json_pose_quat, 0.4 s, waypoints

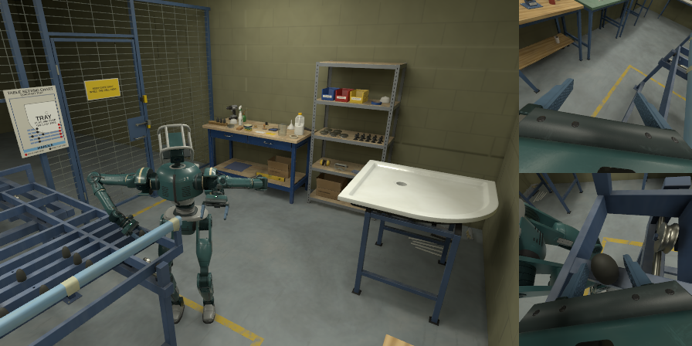R 214 -210 21, 9 77 -64, 99 -12 -1, 62. L 492 278 319, 85 -9 -52, -10 -99 1, 110. Base. Camera 1939 493 1141, -93 1 -37, 1 100 0
{"right": {"position": [0.214, -0.210, 0.021], "rotation": [0.286, -0.676, -0.600, -0.317], "gripper": 0.062}, "left": {"position": [0.492, 0.278, 0.319], "rotation": [0.029, 0.872, -0.043, 0.487], "gripper": 0.110}, "base": [0.000, 0.000, 0.000]}

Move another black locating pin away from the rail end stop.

{"right": {"position": [0.212, -0.223, 0.062], "gripper": 0.067}}
